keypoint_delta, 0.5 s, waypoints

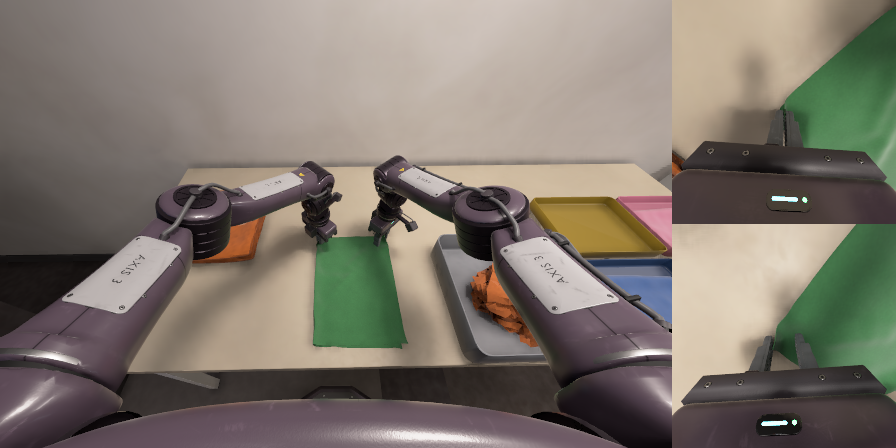R 152 666 484, -3 100 -4, -70 -5 -71, 31. L -52 659 479, 0 99 10, 71 7 -70, 2. Base. Head 0 50. Camera 680, 0 77 64, 100 0 0

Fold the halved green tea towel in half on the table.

R496504494485498487514500515 L500500500496500504502501498 B500500500
